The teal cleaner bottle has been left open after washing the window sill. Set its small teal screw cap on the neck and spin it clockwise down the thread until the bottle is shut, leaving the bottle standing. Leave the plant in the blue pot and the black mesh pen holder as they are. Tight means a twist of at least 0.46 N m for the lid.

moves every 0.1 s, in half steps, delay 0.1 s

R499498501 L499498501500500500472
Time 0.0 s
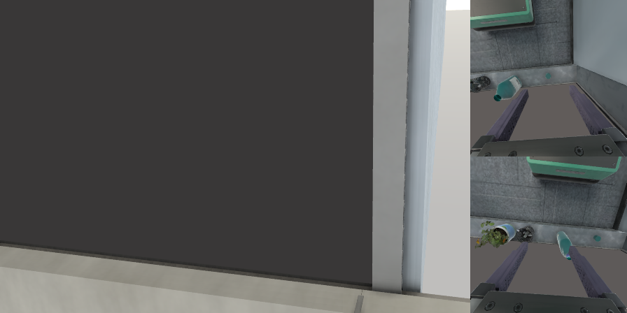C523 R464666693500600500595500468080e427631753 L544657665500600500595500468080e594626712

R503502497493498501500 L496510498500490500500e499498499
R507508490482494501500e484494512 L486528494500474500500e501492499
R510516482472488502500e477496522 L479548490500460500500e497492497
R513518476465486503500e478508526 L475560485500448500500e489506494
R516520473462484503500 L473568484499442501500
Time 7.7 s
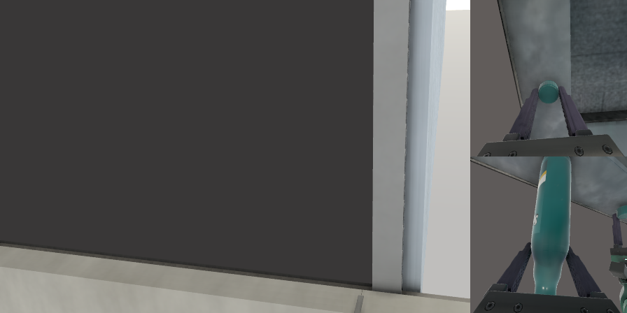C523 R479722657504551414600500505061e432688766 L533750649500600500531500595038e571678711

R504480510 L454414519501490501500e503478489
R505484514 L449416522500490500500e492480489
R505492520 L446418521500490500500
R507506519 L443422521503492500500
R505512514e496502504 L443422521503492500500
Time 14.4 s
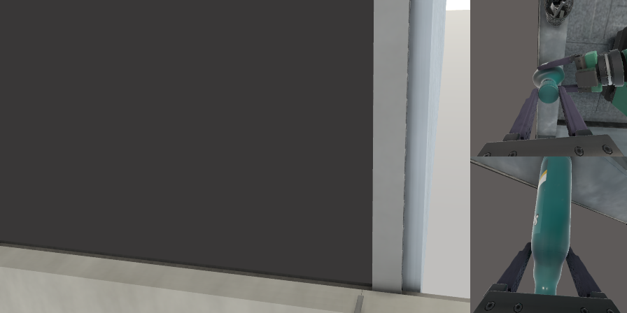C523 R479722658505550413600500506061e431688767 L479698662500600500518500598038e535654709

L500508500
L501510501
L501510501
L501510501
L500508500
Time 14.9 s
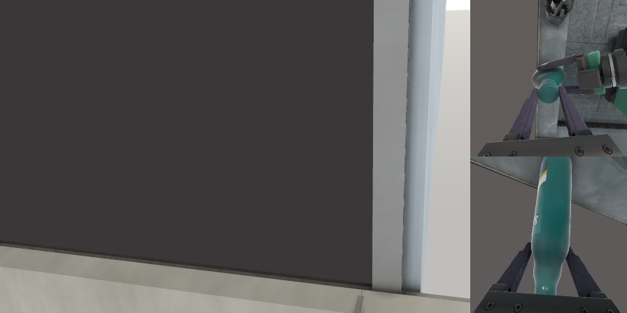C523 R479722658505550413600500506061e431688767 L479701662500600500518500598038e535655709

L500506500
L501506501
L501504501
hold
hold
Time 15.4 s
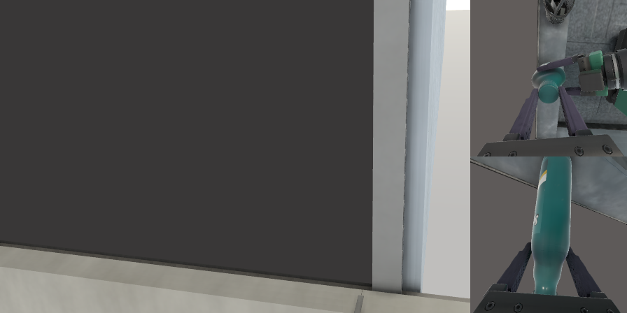C523 R479722658505550413600500506061e431688767 L479702662500600500518500598038e535656709

L500504500500544500500
L500504500500586500500
L501504501500602500500
L501504501500604500500e509492495
L500504500500606500500
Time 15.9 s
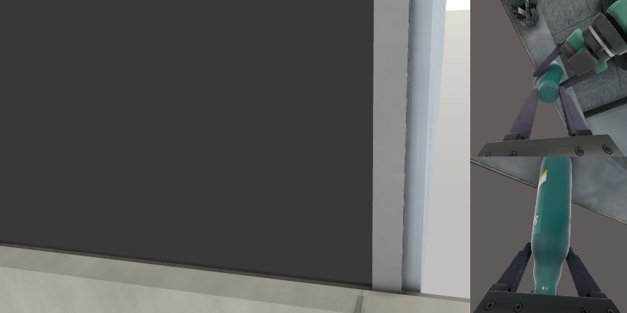C523 R479722658505550413600500506061e431688767 L479702662500600500576500566038e536654709

L499504501500604500500
L500504503500604500500
L500504503500606500500
L501504501500606500500
L500504503500604500500
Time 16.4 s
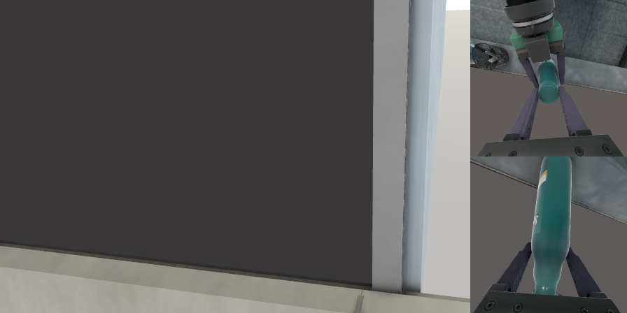C523 R479722658505550413600500506061e431688767 L479703662500600500597500476038e536653708

L501504501500604500500e506494497
L501504501500606500500
L501504501500606500500
L500504503500604500500
L501504501500604500500
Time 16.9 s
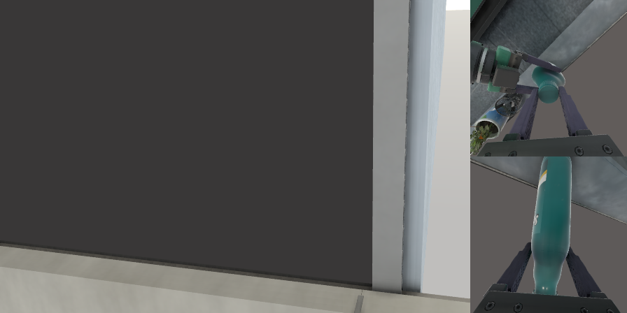C523 R479722658505550413600500506061e431688767 L479703662500600500537500407038e537652708

L501504501500606500500
L501504501500606500500e503492497
L501504501500598500514
L501504501500562500512
L501502501500524500500
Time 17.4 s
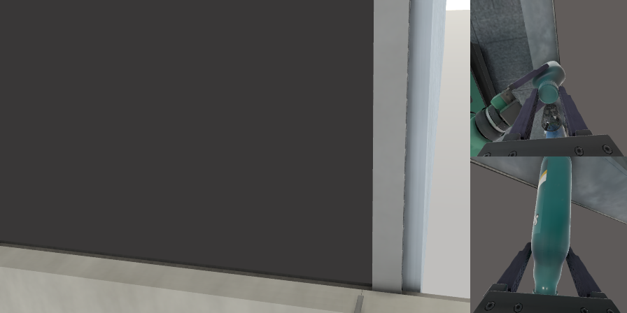C523 R479722658505550413600500506061e432688767 L479703662500600500456500410038e537650707

hold
hold
hold
hold
hold
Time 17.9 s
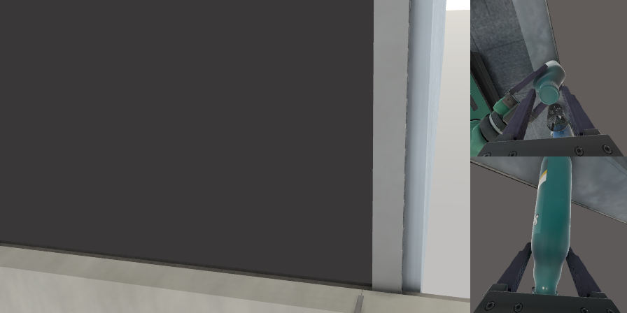C523 R479722658505550413600500506061e431688767 L479703662500600500454500411050e538650707

L500500500500494500500
L500500500500462500500
L501498501500428500500
L501498501500410500500
L501498501500406500500
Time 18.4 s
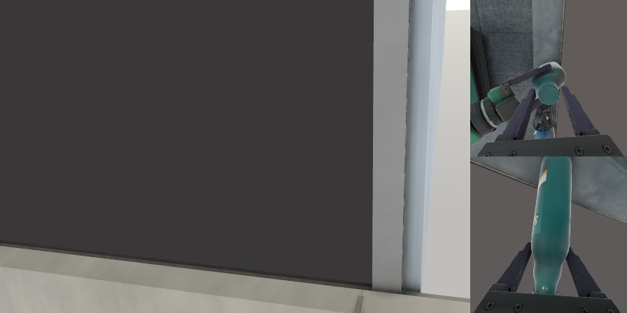C523 R479722658505550413600500506061e431688767 L479703662500600500496500400050e537651708

L501498501500406500500
L501498501500408500500e501500501
L501498501500408500500
L501496501500406500500
L501498501500406500500
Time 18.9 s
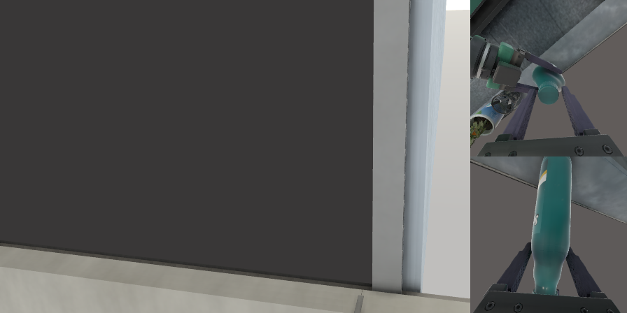C523 R479722658505550413600500506061e431688767 L479703662500600500574500432050e537652708

L501500501500414500500
L501500501500446500500
L500498500500480500500
hold
L501498501500500500460
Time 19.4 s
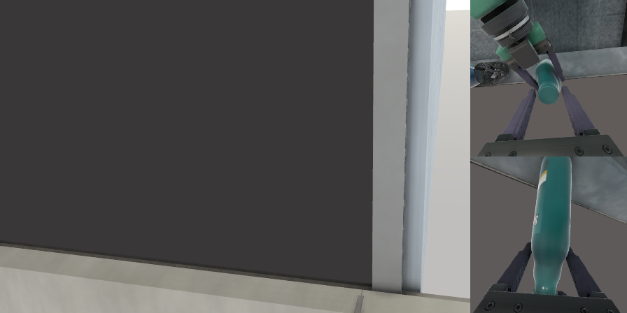C523 R479722658505550413600500506061e431688767 L479703662500600500595500468050e536653708

L501498501499500501460
L501498501499500501460
L501498501500500500490
L500498500500508500490
L500500500500546500490
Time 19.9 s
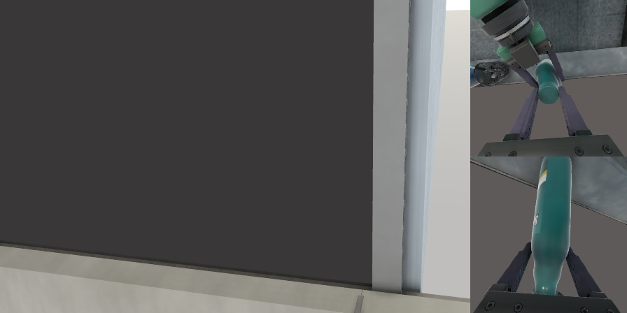C523 R479722658505550413600500506061e431688767 L479703662500600500594500466038e537653708

L501500501500588500500
L501500501500608500500e506488497
L501500501500610500500
L500500500500610500500
L500500500500606500500
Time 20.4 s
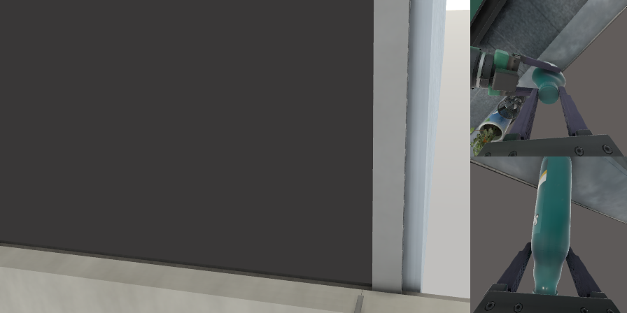C523 R479722658505550413600500505061e431688767 L479703662500600500531500405038e537651708

L501500501500582500500
L501500501499554501500
L501500501499536501500
L501500501500526500500
L501500501500518500500
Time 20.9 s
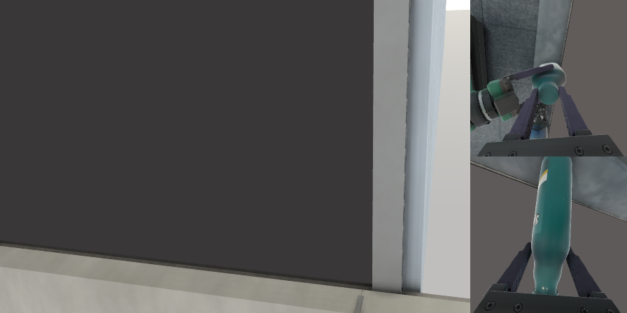C523 R478722657501550413600500501061e433688767 L479703662500600500488500401038e537651708

hold
hold
R500498500500500500500
hold
L503500500
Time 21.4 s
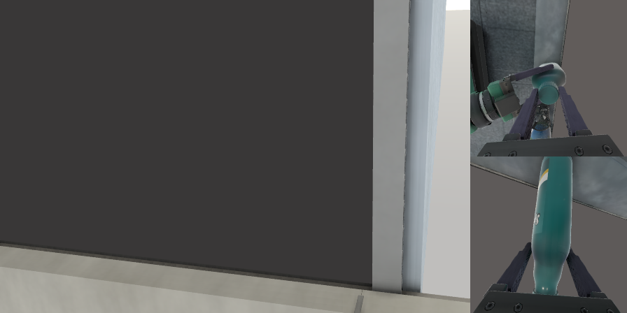C523 R478722657499550413600500499061e433689766 L479703662500600500485500401038e537651708

hold
R500498500500494500514 L503500500499506499518
hold
hold
hold
R504496502
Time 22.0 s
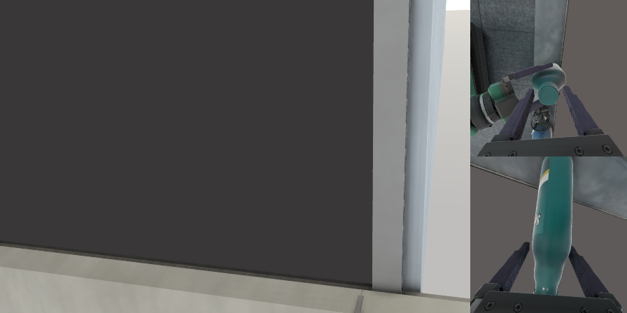C523 R478722657500550413600500500075e433689767 L479703662500600500483500401056e537651708

R505484514500492500500 L501486501
R504466530500490500500 L501474501
R500444547 L501458501
R500434558 L500450503
R501440571e464480532 L500444503
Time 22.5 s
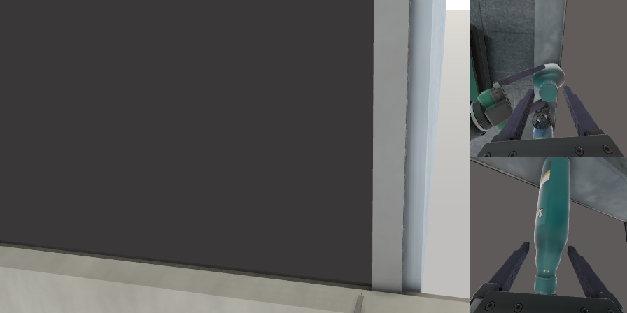C523 R478714665505550413600500505075e426685772 L479697662500600500482500402056e537648708

R505454578 L501446501
R508472575 L501452501
R511490564 L500462500
R508498540 L500478500
L501490501
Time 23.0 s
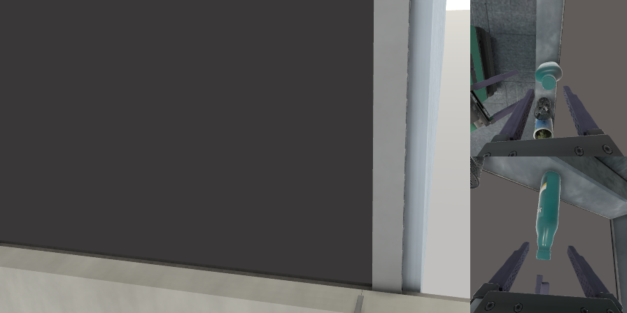C523 R480706683505550413600500506075e420684780 L479685662500600500482500402056e534642709

hold
hold
hold
hold
hold
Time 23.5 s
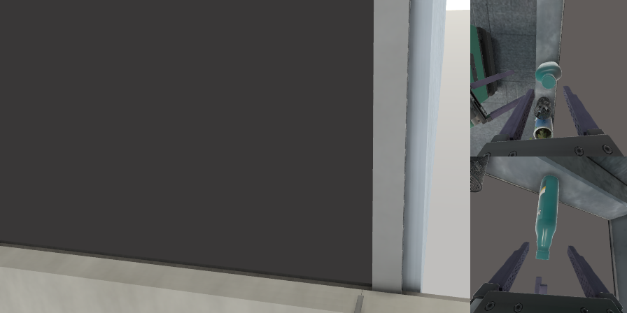C523 R480706684504550413600500505075e420684780 L479685662500600500482500402056e534642709

hold
hold
hold
hold
hold
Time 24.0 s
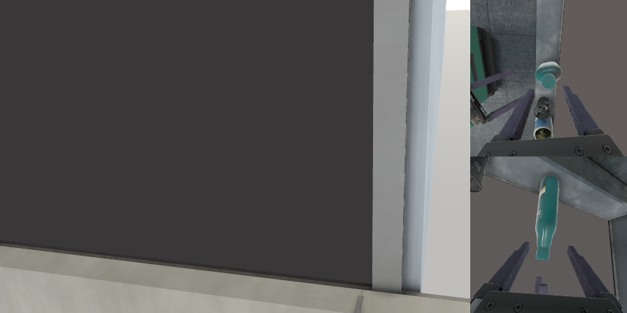C523 R480706684504550413600500505075e421684780 L479685662501600500482500402056e534642709

done
